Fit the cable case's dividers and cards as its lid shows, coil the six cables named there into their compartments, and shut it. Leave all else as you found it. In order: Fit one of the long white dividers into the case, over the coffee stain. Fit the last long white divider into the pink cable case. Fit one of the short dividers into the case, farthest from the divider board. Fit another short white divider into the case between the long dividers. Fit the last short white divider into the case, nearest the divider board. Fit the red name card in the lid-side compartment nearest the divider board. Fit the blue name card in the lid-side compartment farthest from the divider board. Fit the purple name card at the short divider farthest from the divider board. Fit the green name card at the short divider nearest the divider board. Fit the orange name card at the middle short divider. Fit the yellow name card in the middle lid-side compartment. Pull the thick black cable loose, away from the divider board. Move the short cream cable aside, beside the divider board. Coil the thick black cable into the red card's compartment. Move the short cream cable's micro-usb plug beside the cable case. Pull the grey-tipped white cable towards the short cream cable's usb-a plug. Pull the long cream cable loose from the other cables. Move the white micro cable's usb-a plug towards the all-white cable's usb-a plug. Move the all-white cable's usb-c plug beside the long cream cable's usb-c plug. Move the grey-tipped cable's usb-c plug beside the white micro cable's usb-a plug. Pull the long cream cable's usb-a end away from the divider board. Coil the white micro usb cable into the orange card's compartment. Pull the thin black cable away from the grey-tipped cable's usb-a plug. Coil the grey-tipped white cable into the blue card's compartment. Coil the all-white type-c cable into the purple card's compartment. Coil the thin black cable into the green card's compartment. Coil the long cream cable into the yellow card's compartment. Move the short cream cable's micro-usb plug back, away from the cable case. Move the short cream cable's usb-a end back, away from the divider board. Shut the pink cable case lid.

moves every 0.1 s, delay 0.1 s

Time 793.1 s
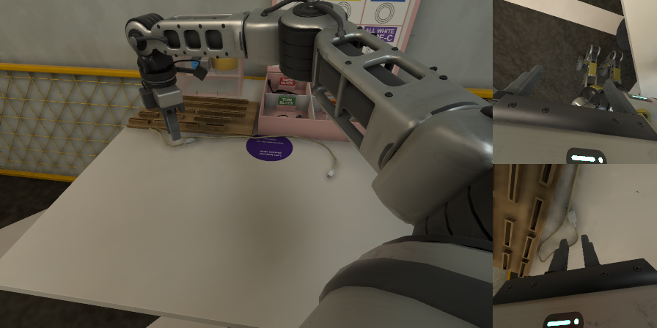C542 R456581366500600500553500415024e521521336 L404488212500600500577500564110e434468156 E460542

R506515501
R504513500500499500500
R501510500
R500506500
R500502500500500500476
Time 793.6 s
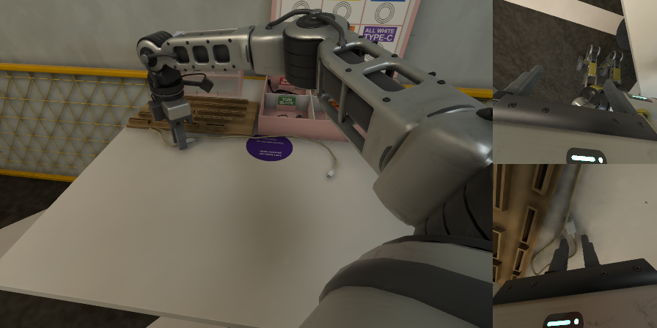C542 R458588366500600500555500417024e523524337 L404488212500600500577500564110e434468156 E460542

hold
hold
hold
R499500498500501500500
R496497487500505500500
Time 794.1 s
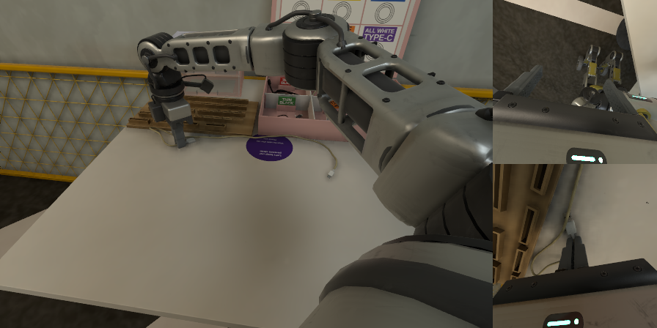C542 R458588366500600500555500416002e523524337 L404488212500600500577500564110e434468155 E460542

R493493474500510500500
R496491463500515500500
R500492458500518500500e510488501
R500494456499516500500e507488500
R497496457499512500500
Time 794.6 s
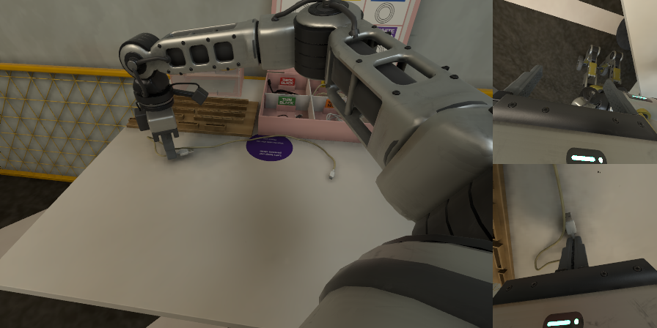C542 R456585350500600501534501406002e526520337 L404488212500600500577500564110e434468155 E460542

R496498468499508500500
R496499479
R496500484499502500500
R495499485
R494500482e489477493
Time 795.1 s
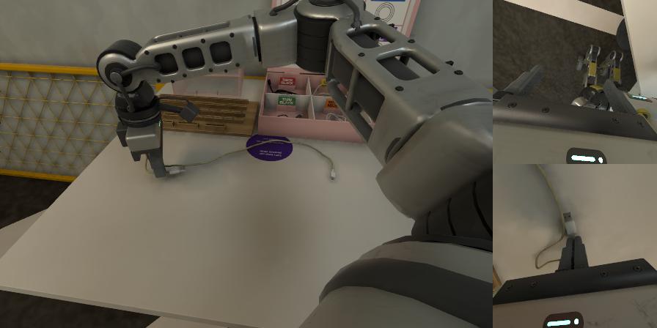C542 R454584336500600499524499403002e526518337 L404488212500600500577500564110e434468156 E460542

R495500479500501500500e481448482
R495498470500503500500e470429466
R495498463500504500500e465433455
R498499459e467446452
R504500459500499500500e477461458
